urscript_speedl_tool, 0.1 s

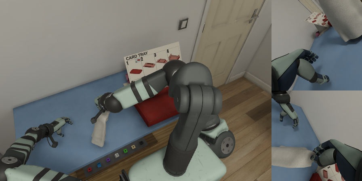R -156 679 544, 7 99 14, -61 -7 79, 1, tips 14 34 103, 19 48 105, 3 49 105, -11 43 102. L -374 838 541, 11 96 25, -40 27 -88, 61, tips 12 -2 104, 18 -76 106, 3 -76 106, -11 -77 102. Base. Camera 911, 0 71 71, 100 0 0

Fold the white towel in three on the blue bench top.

speedl(in_tool([-0.034, 0.015, 0.067, 0.00, 0.00, 0.00]), a=5) # right
rq_move(255) # right
set_thumb([0.000, 0.000, 0.000]) # right
set_index([0.000, 0.000, 0.000]) # right
set_middle([0.000, 0.000, 0.000]) # right
set_ring([0.000, 0.000, 0.000]) # right
speedl(in_tool([0.001, -0.005, 0.001, 0.00, 0.00, 0.00]), a=5) # left
rq_move(63) # left
set_thumb([0.000, 0.000, 0.000]) # left
set_index([0.000, 0.000, 0.000]) # left
set_middle([0.000, 0.000, 0.000]) # left
set_ring([0.000, 0.000, 0.000]) # left
set_base([0.000, 0.000, 0.00])
